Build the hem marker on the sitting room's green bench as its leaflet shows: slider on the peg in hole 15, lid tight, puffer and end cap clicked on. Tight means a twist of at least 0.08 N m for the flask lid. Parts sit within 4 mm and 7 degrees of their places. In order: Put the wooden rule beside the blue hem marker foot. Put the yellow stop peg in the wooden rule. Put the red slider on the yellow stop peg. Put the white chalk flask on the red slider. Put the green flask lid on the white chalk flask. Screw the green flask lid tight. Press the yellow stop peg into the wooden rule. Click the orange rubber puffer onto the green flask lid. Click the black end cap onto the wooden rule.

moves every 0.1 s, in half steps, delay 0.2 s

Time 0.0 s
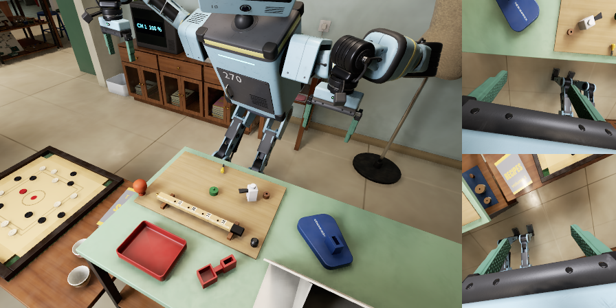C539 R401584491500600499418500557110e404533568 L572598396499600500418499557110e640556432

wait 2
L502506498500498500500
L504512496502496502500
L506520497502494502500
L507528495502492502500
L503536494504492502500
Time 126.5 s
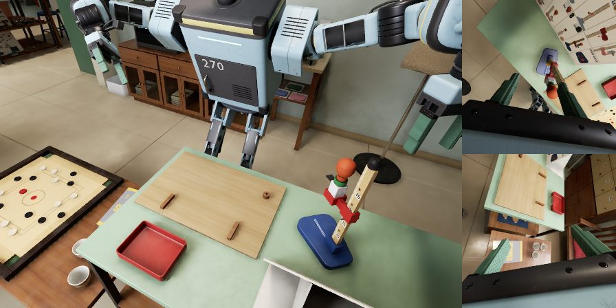C539 R411584446544566439490436424110e367554554 L593566339501600499402500478070e603529413

hold
hold
hold
hold
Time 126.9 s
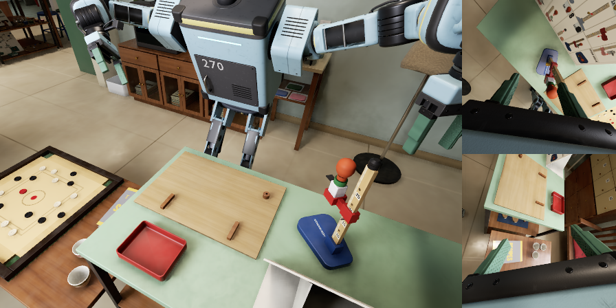C539 R411585446544566439490436424110e367554554 L593566339501600499402501478070e603529413

hold
hold
hold
hold
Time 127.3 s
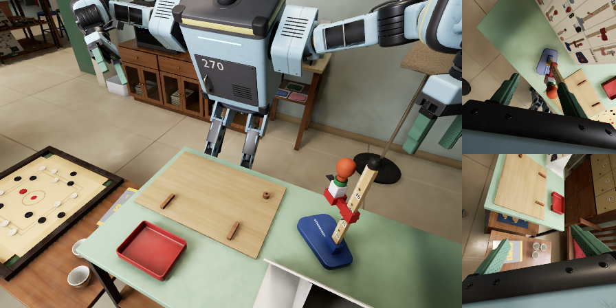C539 R411585446544566439490436424110e367554554 L593566339501600499402501478070e603529413

hold
hold
hold
hold
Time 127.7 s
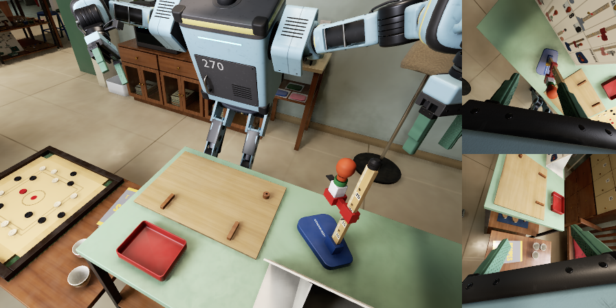C539 R411585446544566439490436424110e367554554 L593566339501600499402501478070e603529413

done
